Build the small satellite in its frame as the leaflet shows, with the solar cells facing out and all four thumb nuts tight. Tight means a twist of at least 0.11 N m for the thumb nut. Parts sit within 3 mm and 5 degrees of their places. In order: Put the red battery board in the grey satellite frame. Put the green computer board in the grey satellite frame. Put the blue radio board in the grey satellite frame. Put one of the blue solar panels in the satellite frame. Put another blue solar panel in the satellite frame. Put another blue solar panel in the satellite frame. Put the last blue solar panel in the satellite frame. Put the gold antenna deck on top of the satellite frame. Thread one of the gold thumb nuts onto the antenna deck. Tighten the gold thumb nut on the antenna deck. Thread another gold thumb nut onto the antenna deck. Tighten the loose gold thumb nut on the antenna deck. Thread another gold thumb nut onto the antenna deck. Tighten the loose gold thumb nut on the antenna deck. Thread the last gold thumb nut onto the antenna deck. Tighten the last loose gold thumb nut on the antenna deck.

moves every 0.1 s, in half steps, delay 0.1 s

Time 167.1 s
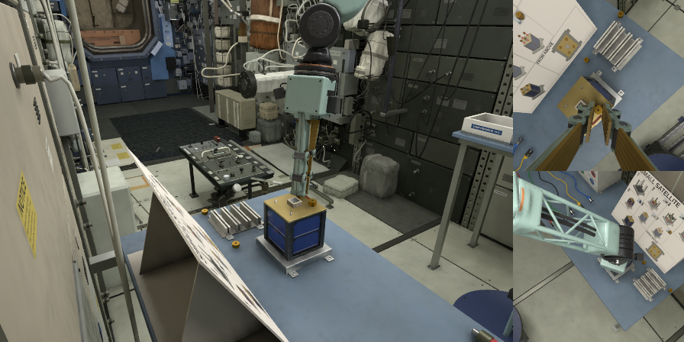C525 R526589422489597480557523579017e620425446

R500500502490576485500
R500500502490576483490
R500502502492572485500
R500502502494562487500
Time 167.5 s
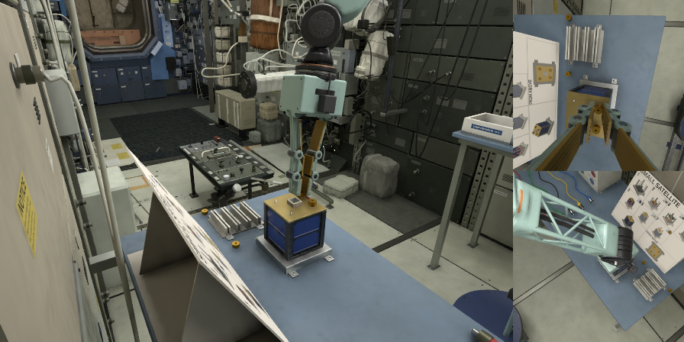C525 R526589422488597479595517528016e620424446

R500502502494556489500
R500502502492554487500
R500502502492554487500
R500502502494556487500
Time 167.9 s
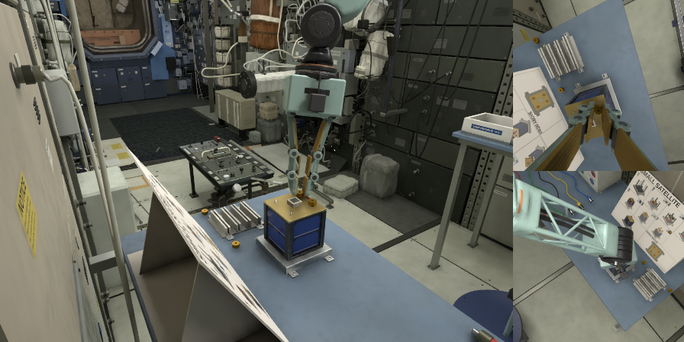C525 R526589422489597478599509491016e619425447

R500500502496556488500
R500500502494556489500
R500500502493556489500
R500500502493556489500
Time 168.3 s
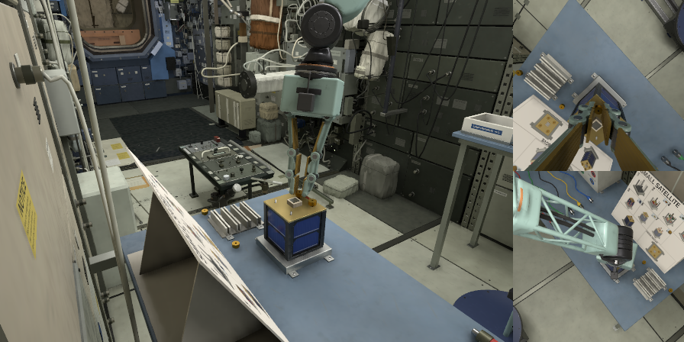C525 R526589422489597479587500451016e620424446

R500500502494556489500
R500500500494556487500
R498500500495540491500
R498500500498518496500
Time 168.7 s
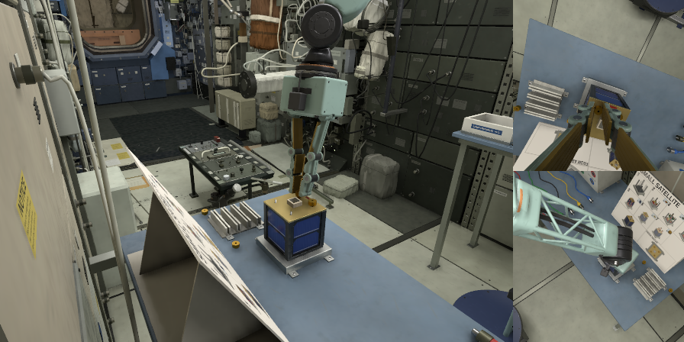C525 R526589423489597479563491423017e620425446

hold
hold
R498500500500500500510
hold
hold
